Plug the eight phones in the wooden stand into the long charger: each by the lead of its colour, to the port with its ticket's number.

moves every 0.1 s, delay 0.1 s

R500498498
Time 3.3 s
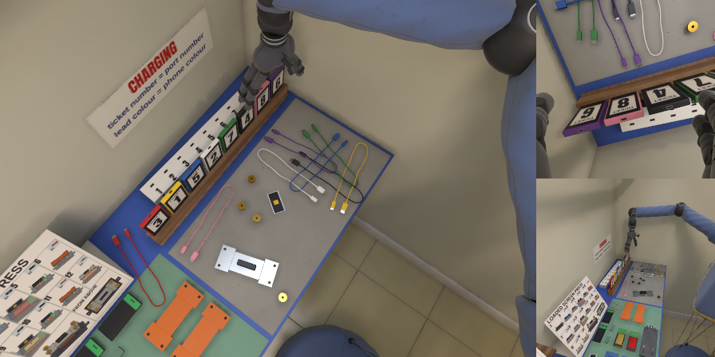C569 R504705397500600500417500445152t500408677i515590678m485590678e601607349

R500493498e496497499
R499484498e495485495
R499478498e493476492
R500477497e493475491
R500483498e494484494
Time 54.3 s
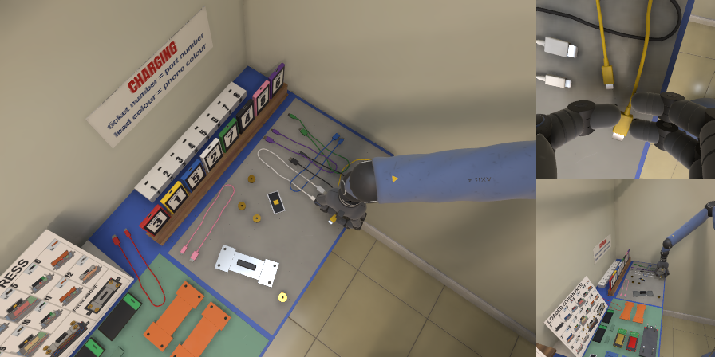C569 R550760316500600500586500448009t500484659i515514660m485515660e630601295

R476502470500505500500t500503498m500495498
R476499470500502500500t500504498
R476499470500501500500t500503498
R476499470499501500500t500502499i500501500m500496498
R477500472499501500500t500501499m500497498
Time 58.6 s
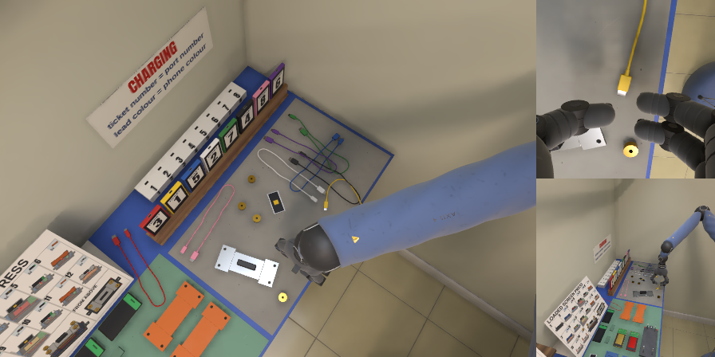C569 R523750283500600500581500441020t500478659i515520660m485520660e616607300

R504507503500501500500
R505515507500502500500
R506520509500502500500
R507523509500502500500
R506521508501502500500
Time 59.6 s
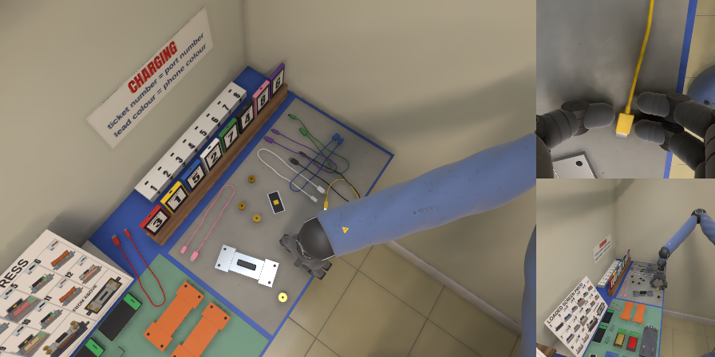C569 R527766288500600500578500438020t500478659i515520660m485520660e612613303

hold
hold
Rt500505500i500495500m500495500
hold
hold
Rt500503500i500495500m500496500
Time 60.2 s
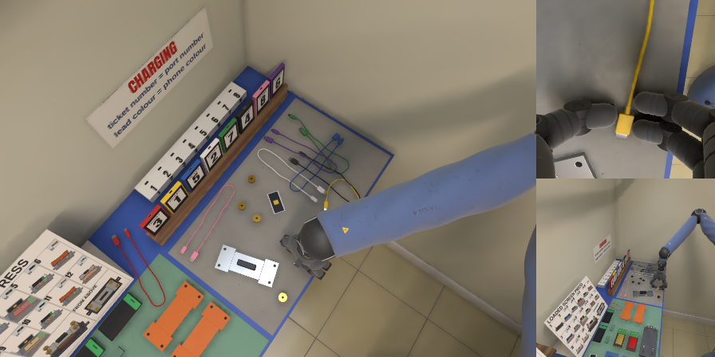C569 R527766288500600500578500438012t500482658i515516660m485516660e612613303

Rt500498500m500500501
Ri500495500
Ri500495500m500501500
Ri500495500
Ri500495500
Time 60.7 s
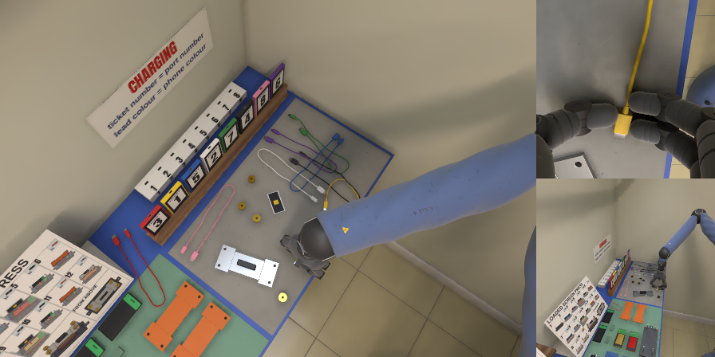C569 R527766288500600500578500438010t500480658i515510660m485515660e612613303

Ri500495500
Ri500495500
Ri500495500
R500498499t500503500i500500499m500499500
R500495499t500505499i500499499m500497499
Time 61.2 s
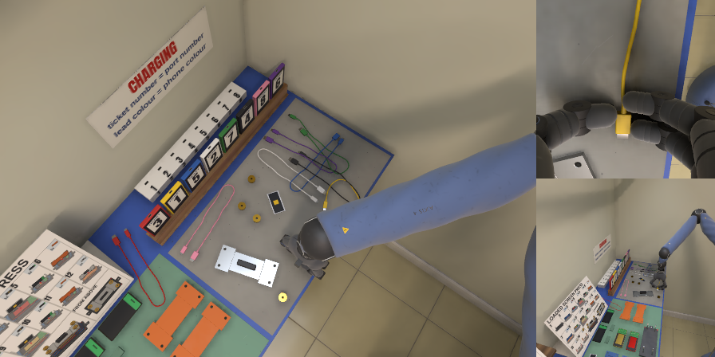C569 R527766288500600500578500438009t500480658i515506660m485516660e612613303

R500492500t500506498i500498498m500496499
R501490499t500505498
R501487499i500496498e506499499
R501485499t500504498m500497499
R501482499
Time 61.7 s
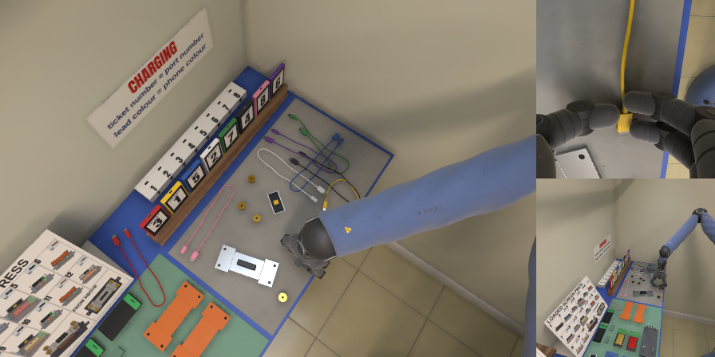C569 R527761288500600500578500438006t500483658i515507660m485515660e615611302

R501480499t500505498m500496498
R500483499
R500491499i500495498
hold
hold
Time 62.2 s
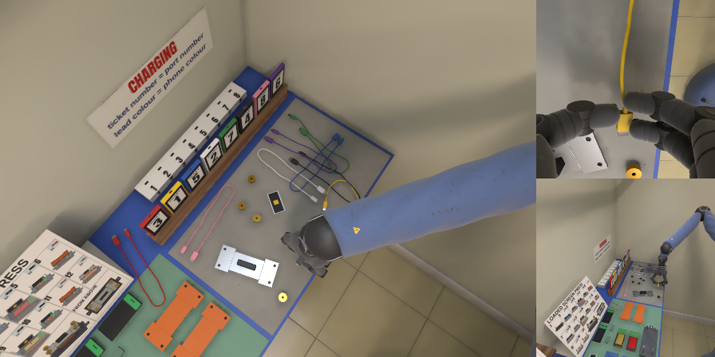C569 R527755288500600500578500438005t500483659i515507661m485515660e617608300

hold
R500494498t500507497i500494497m500494498
R497488496500499500500t500508496i500493496m500493497
R494480495500497500500
R491474494500495500500t500508496i500492496
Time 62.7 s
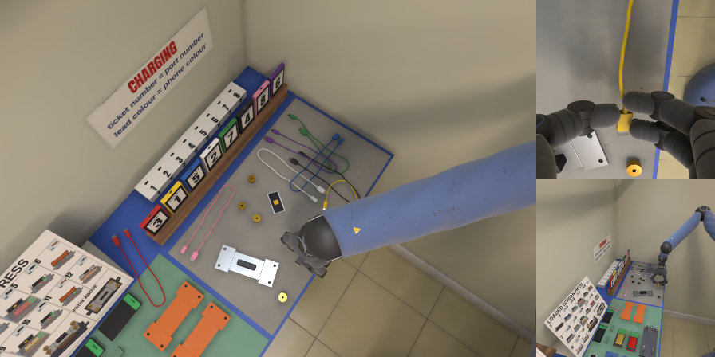C569 R526752288500600500579500439005t500483659i515506661m485515660e618607299

R487465493500493500500
R485458492500491500500
R486451493500486501500m500493497
R489447496500482501500
R491442500501478501500
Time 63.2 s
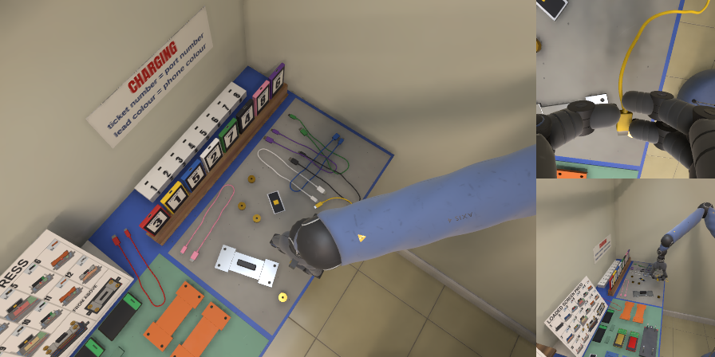C569 R519730285499600501589501455005t500483659i515506661m485514660e620597294

R491438503501474501500
R492437504502471501500
R493436505502470501500
R494436505502470501500e508473477
R493436506502469501500e508487488
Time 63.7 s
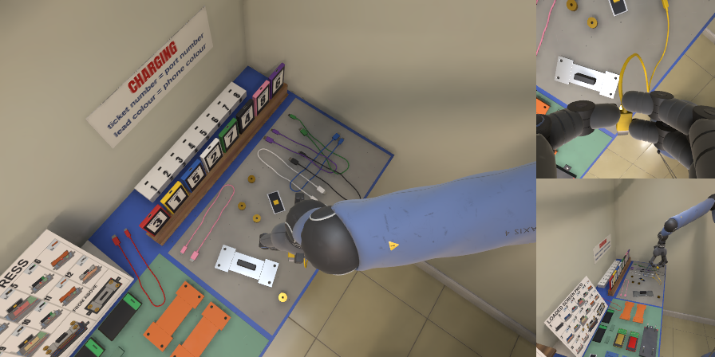C569 R514698287496600503600503504004t500483659i515506661m485514660e625581281

R493437507503469501500e506488489
R493438508504469501500
R492437507504469501500
R492438506504470501500
R494446506504474501500e496479477
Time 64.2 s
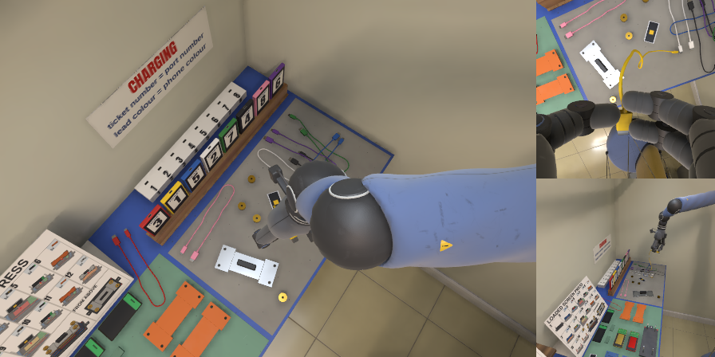C569 R509664291492599506581503559004t500483659i515506661m485514660e627568267

R495456506504479500500e495492492
R497468505503485500500e495498499
R499481503502490500500
R501490501
hold
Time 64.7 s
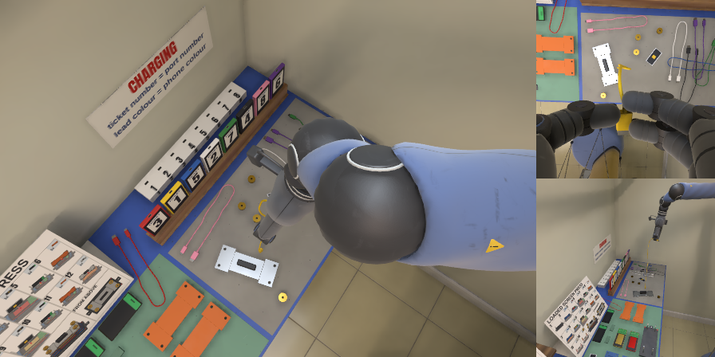C569 R507646294489599508559500581004t500483659i515506661m485514660e626564263

R501498498500500500500
hold
hold
hold
hold
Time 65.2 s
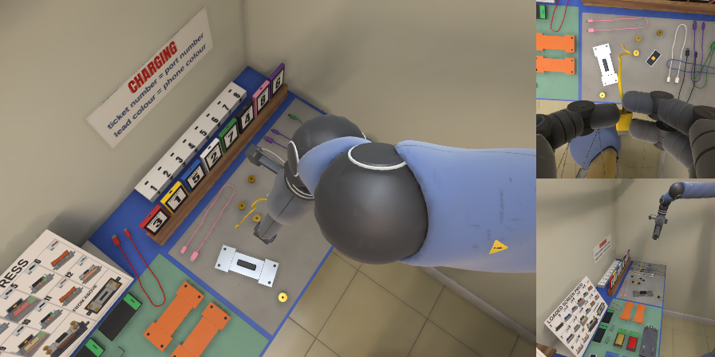C569 R507646293489599508559500581004t500483659i515506661m485514660e626563263

hold
hold
hold
hold
hold
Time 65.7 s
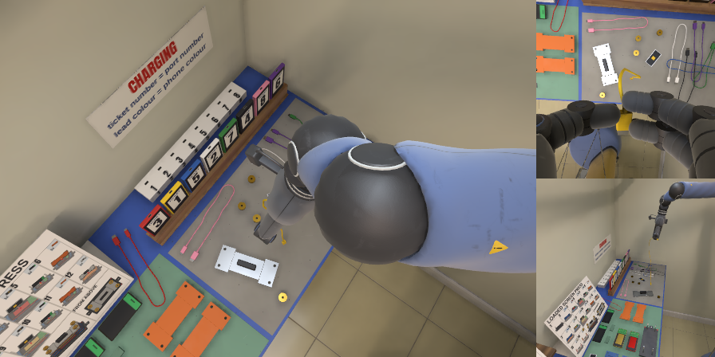C569 R507646293489599508559500581004t500483659i515506661m485514660e626563263

hold
hold
hold
hold
hold
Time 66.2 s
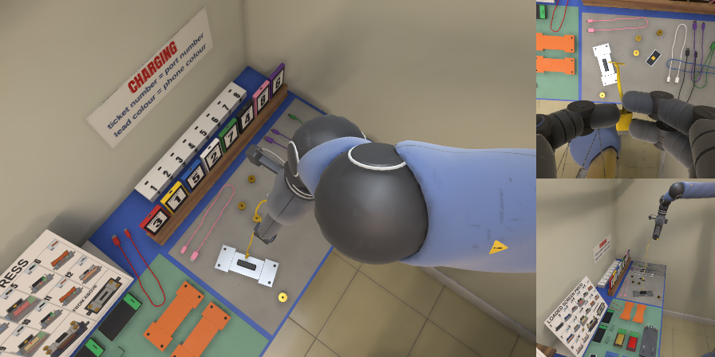C569 R507646293489599508559500581004t500483659i515506661m485514660e626563263

hold
hold
hold
hold
hold
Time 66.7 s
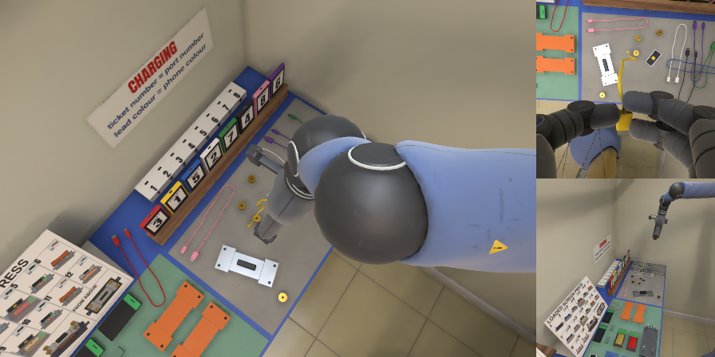C569 R507646293489599508559500581004t500483659i515506661m485514660e626563263

hold
hold
hold
hold
hold
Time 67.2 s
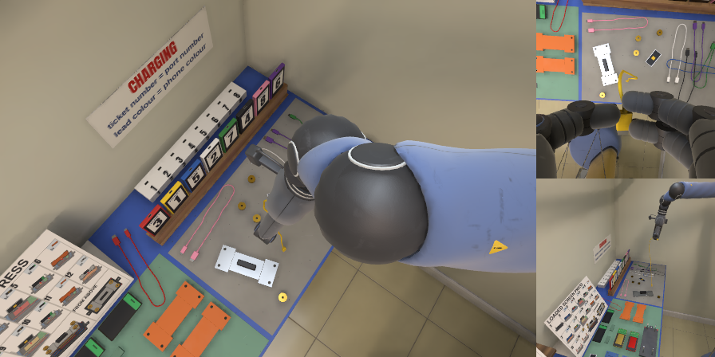C569 R507646293489599508559500581004t500483659i515506661m485514660e626563263

hold
hold
hold
hold
hold
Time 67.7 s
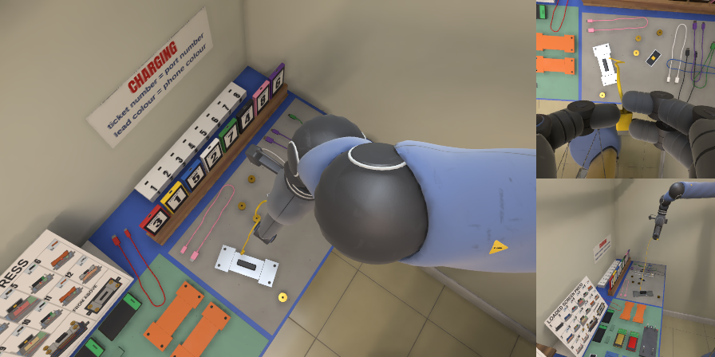C569 R507646293489599508559500581004t500483659i515506661m485514660e626563263

hold
hold
hold
hold
hold
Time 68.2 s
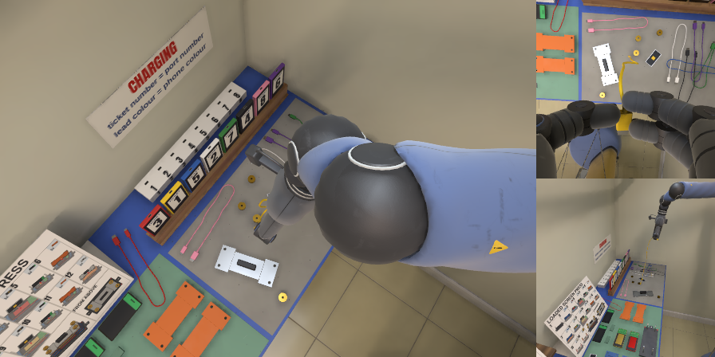C569 R507646293489599508559500581004t500483659i515506661m485514660e626563263

hold
hold
hold
hold
hold
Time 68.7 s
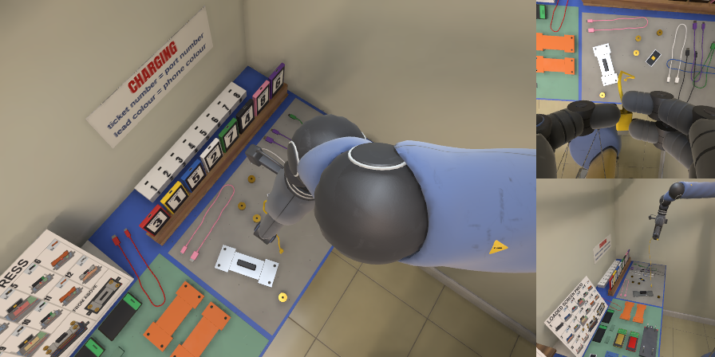C569 R507646293489599508559500581004t500483659i515506661m485514660e626563263

hold
hold
hold
R500500498
R497503496500500501500
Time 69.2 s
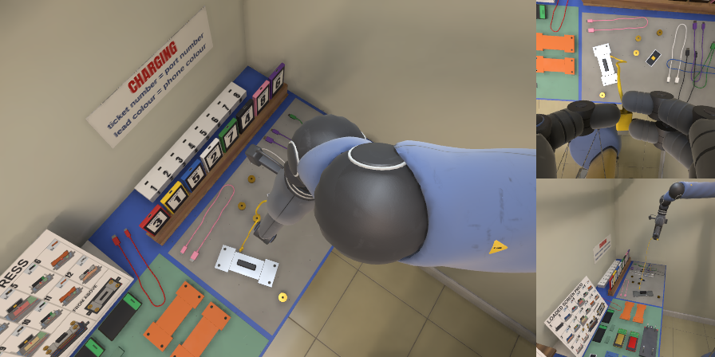C569 R507646293489599508559500581004t500483659i515506661m485514660e626564263

R493506494
R490508494501500501500
R486509494502500502500
R482511495502500503500
R477512502502500503500
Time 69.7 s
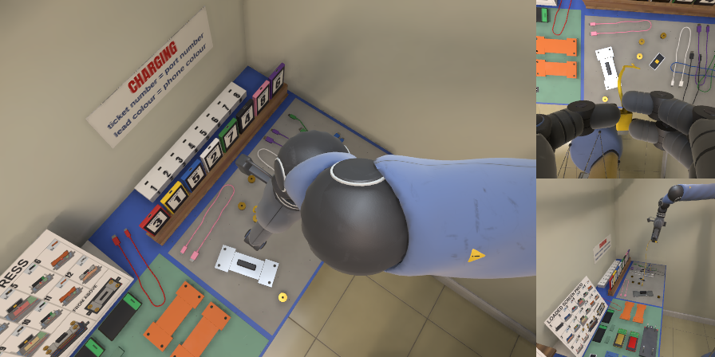C569 R501650291487599510559500581004t500483659i515506661m485514660e622566267

R474511510502500503500
R470511517502500504500
R467511522503500505500
R464513526504500506500
R463515527504500506500
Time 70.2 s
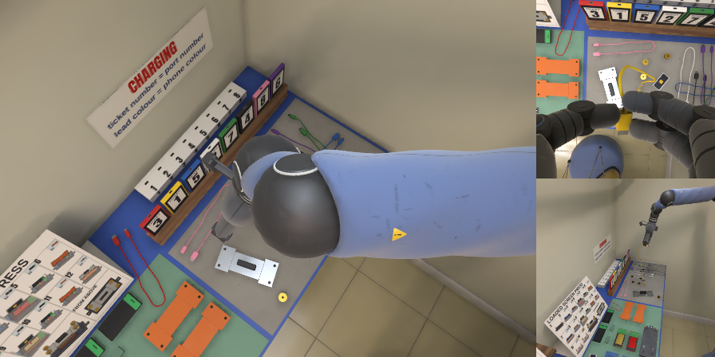C569 R484658300481597514559500581004t500483659i515506661m485514660e610570273

R462517528505500506500
R461519529505500507500
R461521528505500507500
R462523528505500507500
R463526528505500507500
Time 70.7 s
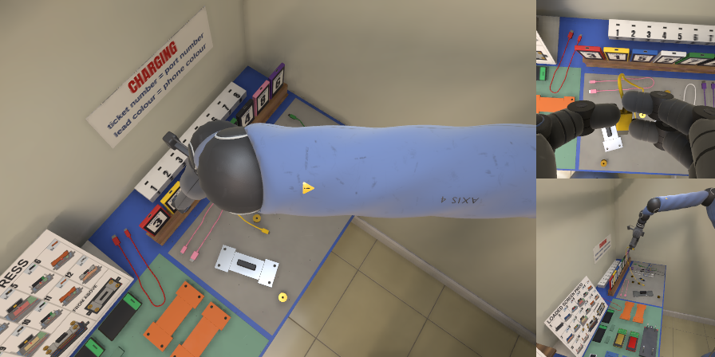C569 R463669316473594520559500581004t500483659i515506661m485514660e595579281

R464528527505500507500
R465530525505500507500
R467530524505500506500
R470528522504500506500
R474523518503500505500
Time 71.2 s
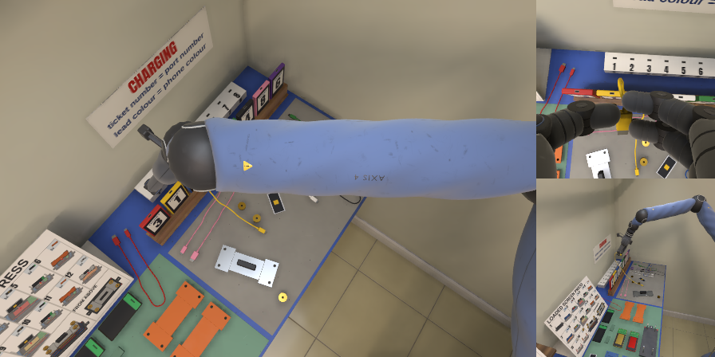C569 R443686330464589527559500580004t500483659i515506661m485514660e581590288

R483515513503500504500
R490509507
R496501502
R500498500501499502500
R502498499
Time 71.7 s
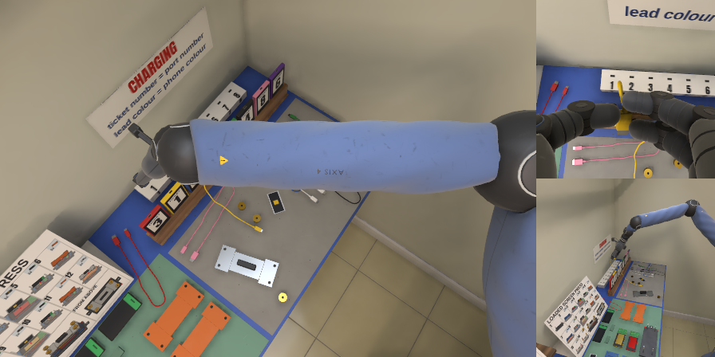C569 R436692335461587529559500580004t500483659i515506661m485514660e577594290

hold
hold
R495500497501501500500
R487503494
R477507491503502500500
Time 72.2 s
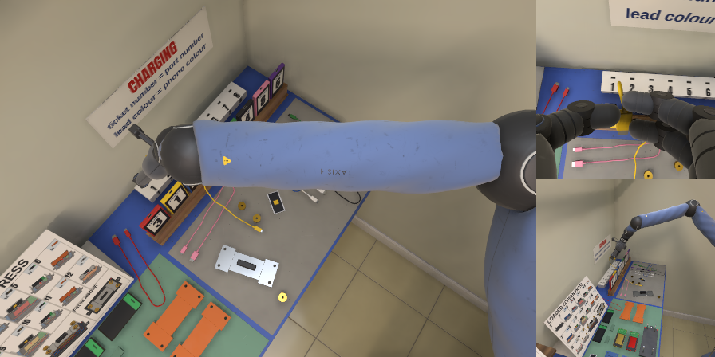C569 R434693335460586530559499580004t500483659i515506661m485514660e574595290

R470511490504503501500
R469518494504503501500
R473524501504502502500e466519499
R477531507505502503500e470525504
R480536512505502504500
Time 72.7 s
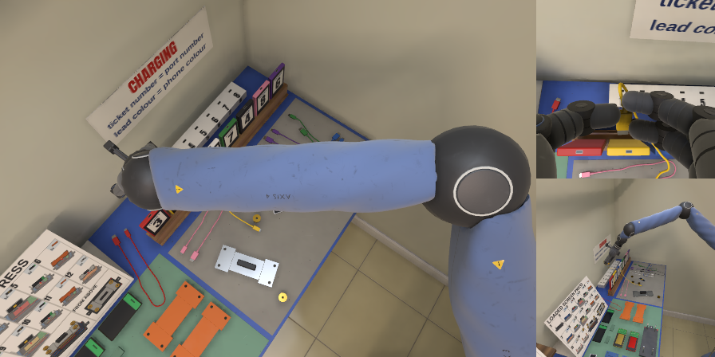C569 R418703334461584538563495577004t500483659i515506661m485514660e556600287

R481538514505501504500
R482538514504501503500
R483537514504501504500
R485536515504500504500
R489534515503500504500
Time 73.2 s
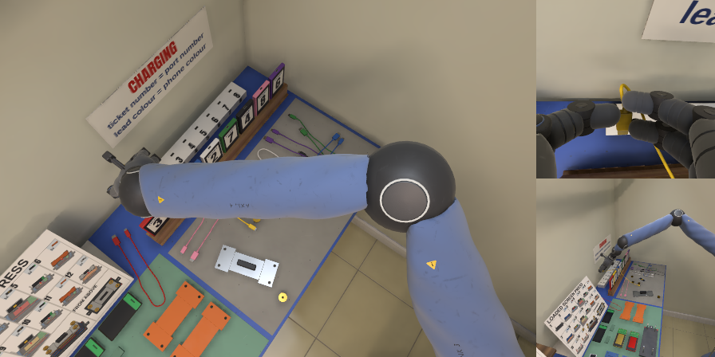C569 R408725342458579545566492575004t500483659i515506661m485514660e543612288

R491534515503500504500
R493532513503499504500
R495529509502499504500
R497526506e491527506
R498522504502500503500
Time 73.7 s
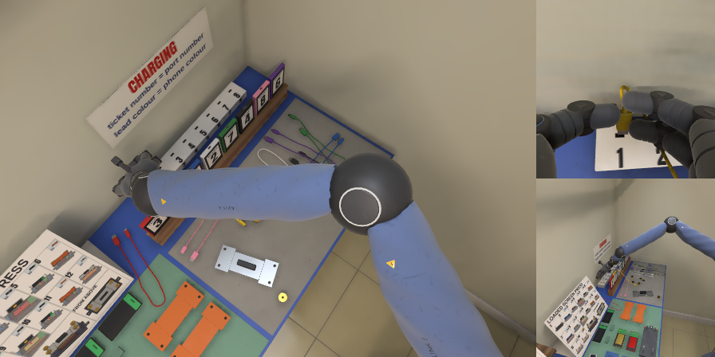C569 R402743349454575548566493575004t500483659i515506661m485514660e537624290

R499515503
R500509501
R500503499500499501500
R501500499
hold
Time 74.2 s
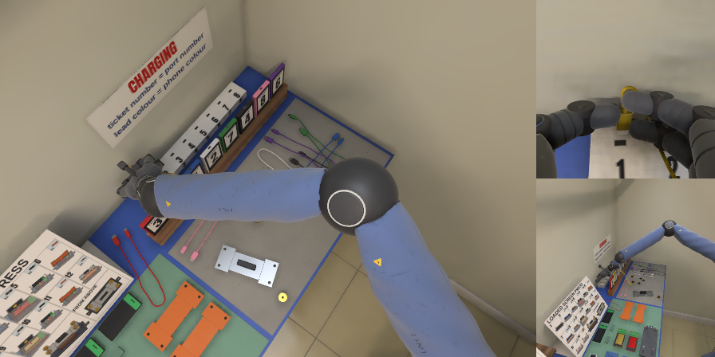C569 R401750350452573549566493575004t500483659i515506661m485514660e536628291

hold
R503500496500500499500
R505502494501500497500i500494496
R504502495t500507496m500494497
R502502497t500507497
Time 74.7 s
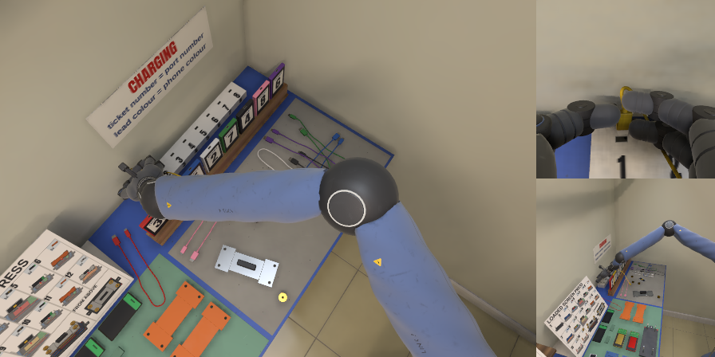C569 R402751349454574549565491575004t500483659i515506661m485514660e534627290

R502501499m500495498
R502501499t500506497
R503502498i500495497
R504502498
R505501498497497501500
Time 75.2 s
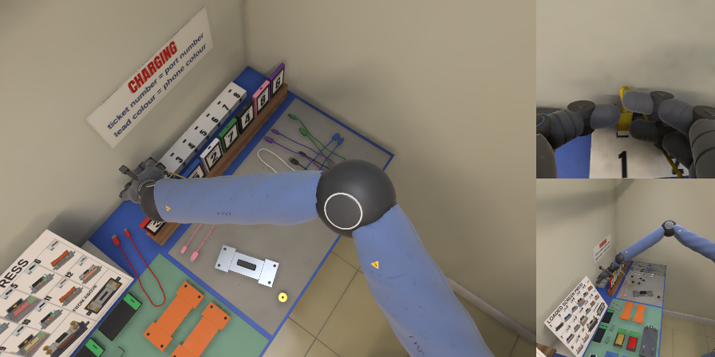C569 R403752348454574549565491575005t500483659i515506661m485515661e534627290

R507500498495494502500
R508500498494493503500
R507499498495492503500
R506499498494492503500
R505499498494493503500t500505498i500496497m500496498
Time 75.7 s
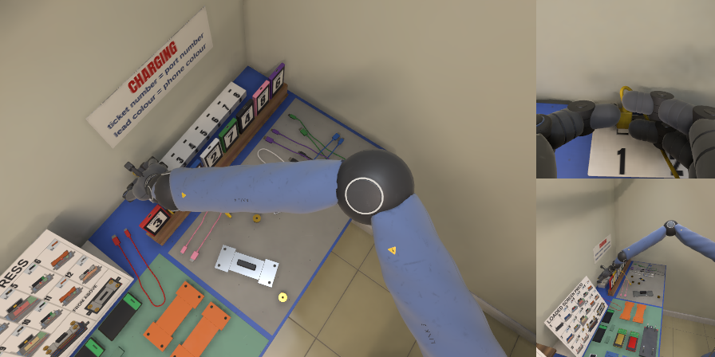C569 R404752347446575538557499582004t500483659i515506661m485514661e546630297

R504500499496496502500
R503500499
hold
hold
hold
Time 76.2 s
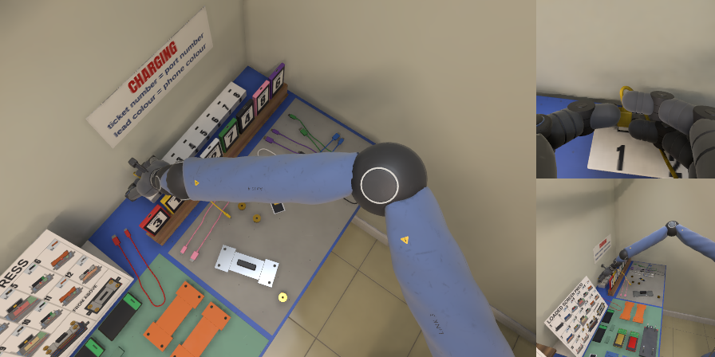C569 R405751347443576531553505585004t500483659i515506661m485514661e549631299

R504499499497498501500
R505499499495496501500
R506499500495495501500
R505500499495494501500
R505500499496495501500t500506497i500495498m500496498
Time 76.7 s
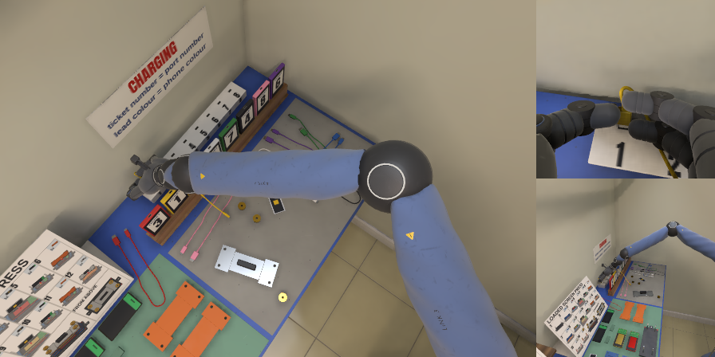C569 R405751346440577523548511587004t500483660i515505660m485514661e553634301

R506501498497496500500
R505501498498497499500
R505502498500497498500
R505503498501497498500
R505504498501497498500
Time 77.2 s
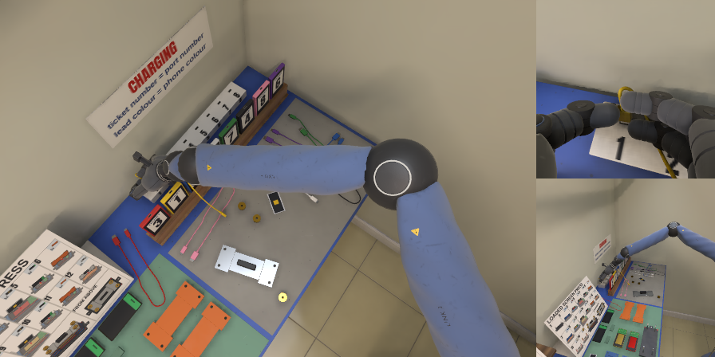C569 R406751346439578517542514590003t500483660i515504659m485512660e555634302

R504506499501498498500
R504507500
R504508501501499499500
R504509501
hold
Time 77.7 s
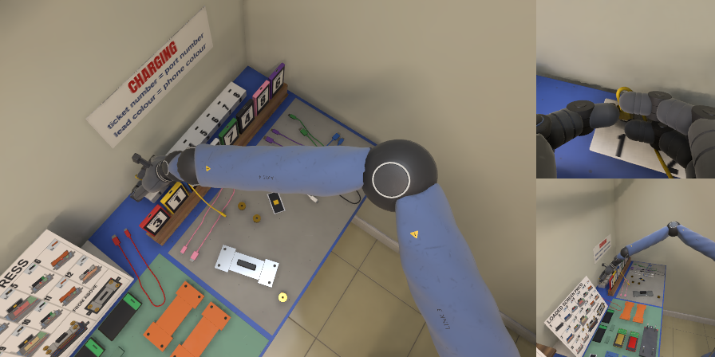C569 R406751345440578516539512591002t500482660i515503658m485510659e554634301

hold
hold
R505506501
R506504501
R506503501499500498500
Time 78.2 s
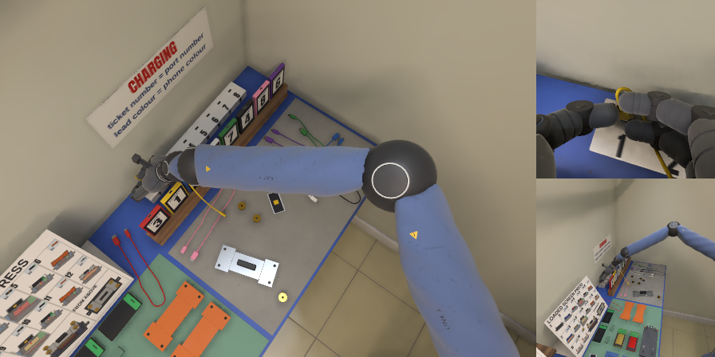C569 R407751345440578516539512591002t500482660i515503658m485510659e554634301

R506502500
R506503500
R506503500500500499500
R505504500
R504505501
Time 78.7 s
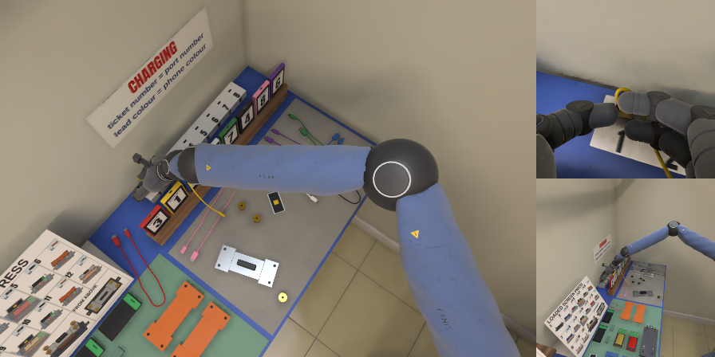C569 R408751345441579514539513591002t500481660i515502658m485510659e554633301

R504506501
R504506501500500499500
R504506501
R503506501
hold
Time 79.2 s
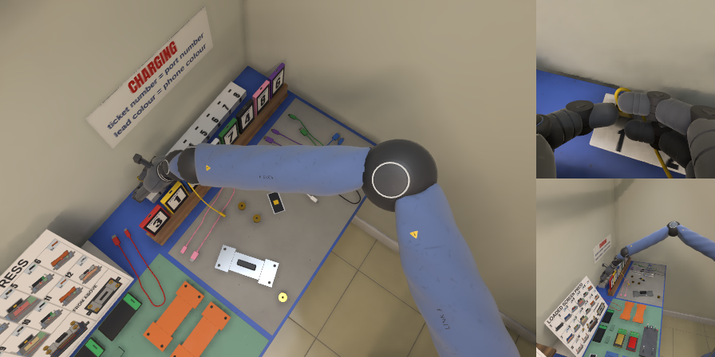C569 R408752344441579514539513591002t500481660i515502658m485510659e554633301

hold
R503505502500500498500
R503504502499500497500
R503504502499500497500
R504504502499500497500
